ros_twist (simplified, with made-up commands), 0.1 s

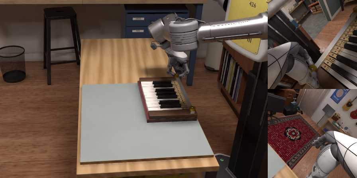R 595 -318 592, 0 0 -100, 100 0 0, 104, tips 9 -10 133, 25 112 135, 7 113 135, -11 113 131. L 311 -166 55, 0 0 -100, 78 -63 0, 8, tips 17 -34 121, 20 -66 123, 7 -49 67, -11 -47 60. Camera 1038 1061 810, -33 -79 -51, -93 37 3

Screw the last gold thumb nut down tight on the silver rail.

right_twist: {linear: {x: 0.000, y: 0.000, z: 0.000}, angular: {x: 0.00, y: 0.00, z: 0.00}}
right_gripper: {position: 0.104}
right_thumb: {thumb_x: 0.000, thumb_y: 0.000, thumb_z: 0.000}
right_index: {index_x: 0.000, index_y: 0.000, index_z: 0.000}
right_middle: {middle_x: 0.000, middle_y: 0.000, middle_z: 0.000}
right_ring: {ring_x: 0.000, ring_y: 0.000, ring_z: 0.000}
left_twist: {linear: {x: -0.001, y: 0.000, z: 0.004}, angular: {x: 0.00, y: 0.00, z: 0.00}}
left_gripper: {position: 0.000}
left_thumb: {thumb_x: -0.005, thumb_y: 0.076, thumb_z: 0.020}
left_index: {index_x: -0.012, index_y: -0.071, index_z: 0.031}
left_middle: {middle_x: 0.000, middle_y: 0.000, middle_z: 0.000}
left_ring: {ring_x: 0.000, ring_y: 0.000, ring_z: 0.000}
